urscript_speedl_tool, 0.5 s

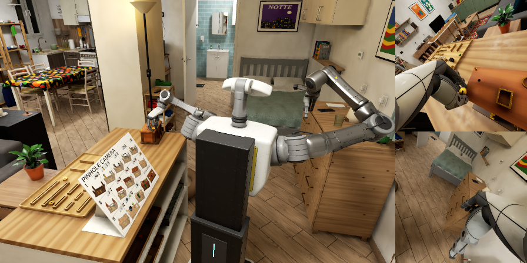R 606 481 1287, 0 100 0, 44 0 90, 104, tips 9 -10 133, 25 112 135, 7 113 135, -11 113 131. L -297 683 1516, -1 100 -1, 73 1 69, 16, tips 16 -33 134, 27 -64 136, 7 -66 135, -12 -46 60. Base. Camera 808, 0 42 91, 100 0 0

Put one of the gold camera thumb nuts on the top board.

speedl(in_tool([0.000, 0.000, 0.000, 0.00, 0.00, 0.00]), a=5) # right
rq_move(0) # right
set_thumb([0.000, 0.000, 0.000]) # right
set_index([0.000, 0.000, 0.000]) # right
set_middle([0.000, 0.000, 0.000]) # right
set_ring([0.000, 0.000, 0.000]) # right
speedl(in_tool([0.000, 0.000, 0.011, 0.00, 0.00, 0.00]), a=5) # left
rq_move(253) # left
set_thumb([0.000, 0.000, 0.000]) # left
set_index([0.000, 0.000, 0.000]) # left
set_middle([0.000, 0.000, 0.000]) # left
set_ring([0.000, 0.000, 0.000]) # left
set_base([0.000, 0.000, 0.000])
